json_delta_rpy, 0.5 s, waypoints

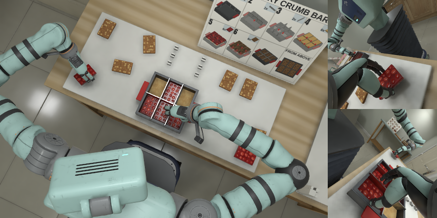R 348 -54 75, -1 0 -100, -1 100 0, 53, tips 13 7 104, 18 72 105, 3 72 105. L 358 340 51, 0 0 -100, 41 91 0, 46, tips 13 -10 105, 18 -69 106, 3 -69 105. Base. Camera 181 -77 1112, 16 7 -98, 41 -91 0

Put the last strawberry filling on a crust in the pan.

{"right": {"position": {"x": -5.2, "y": -79.4, "z": 11.4}, "rotation": {"roll": -0.2, "pitch": -0.7, "yaw": -0.5}, "grip": 1.00, "thumb": {"thumb_x": 0.0, "thumb_y": -15.4, "thumb_z": 0.1}, "index": {"index_x": 0.0, "index_y": 14.5, "index_z": 0.1}, "middle": {"middle_x": 0.0, "middle_y": 15.4, "middle_z": 0.1}}, "left": {"position": {"x": 34.3, "y": -132.7, "z": 35.0}, "rotation": {"roll": -0.1, "pitch": 0.1, "yaw": 11.4}, "grip": 0.39, "thumb": {"thumb_x": 1.1, "thumb_y": -14.5, "thumb_z": -2.0}, "index": {"index_x": 0.0, "index_y": 9.1, "index_z": -1.1}, "middle": {"middle_x": 0.6, "middle_y": 6.4, "middle_z": -1.1}}, "base": {"forward": 0.3, "left": 0.9, "turn_left": 0.1}}
